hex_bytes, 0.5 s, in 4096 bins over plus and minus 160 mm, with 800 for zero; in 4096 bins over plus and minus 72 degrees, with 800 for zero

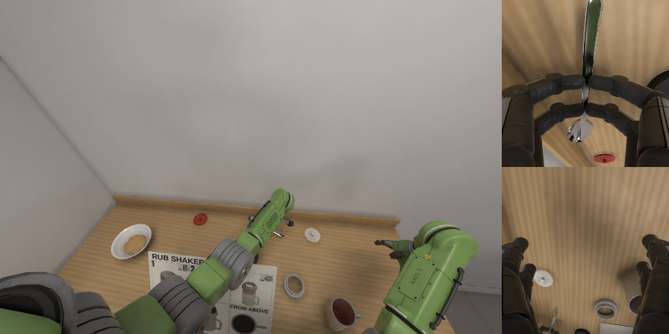R 484 645 222, 10 99 14, -10 15 -98, 126, tips 18 -74 147, 18 74 147, -18 74 147, -18 -74 147. L 83 792 444, -16 98 8, -41 0 -91, 3, tips 18 10 131, 18 -9 130, -18 -9 130, -18 8 131. Base. Head 6 41. Camera 843, 0 66 75, 100 0 0

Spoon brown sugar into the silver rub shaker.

8008008008008008000008008008008008008008008008008008008008027F97E1800800800FFF7FF7F27F1800800800800800800800800800800800800800800
